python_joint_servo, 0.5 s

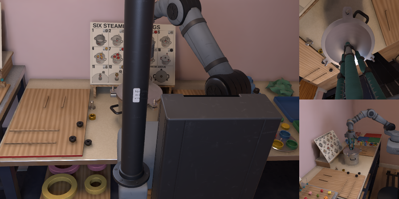R joints 51 -80 47 74 -19 70 1, 556 94 194, 0 0 -100, 14 -99 0, 38. Torso joints 810. Base. Camera -600 219 864, 83 -12 -54, -11 -99 7
arm.servo_j([0.892, -1.392, 0.820, 1.283, -0.338, 1.223, 0.026])
arm.gripper.move(0.038)
torso.move(0.810)
base.move(0.000, 0.000, 0.000)

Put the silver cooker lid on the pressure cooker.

arm.servo_j([0.889, -1.388, 0.822, 1.281, -0.339, 1.224, 0.025])
arm.gripper.move(0.050)
